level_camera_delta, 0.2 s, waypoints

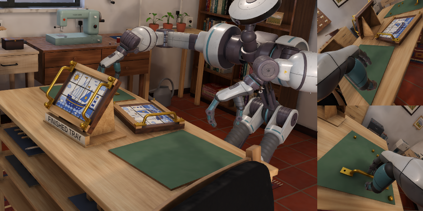R -213 649 2206, 0 100 0, -91 0 -41, 35, tips 21 30 153, 30 86 155, 6 86 154. L 294 572 1539, 0 100 0, 100 0 4, 66, tips 21 -15 153, 30 -101 155, 5 -101 154. Base. Camera 693, 2 32 95, 100 -8 0

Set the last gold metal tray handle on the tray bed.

R500505500500500500501t500500500i500499500 L500500500t500500500i500500500m500501500 B500500500
